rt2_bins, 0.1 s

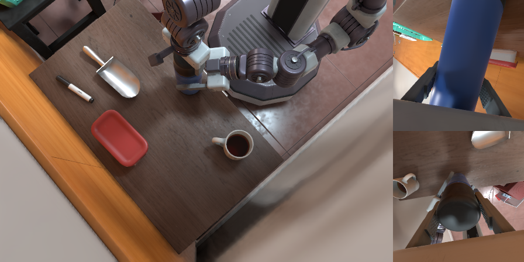R 504 44 222, 0 0 -100, 8 -100 0, 71. L 522 27 113, 69 -63 -34, 67 74 -1, 72. Camera 696 305 1178, -9 -11 -99, -75 66 0

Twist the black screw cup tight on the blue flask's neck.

0 128 128 128 128 128 89 103 128 128 128 128 128 128 101
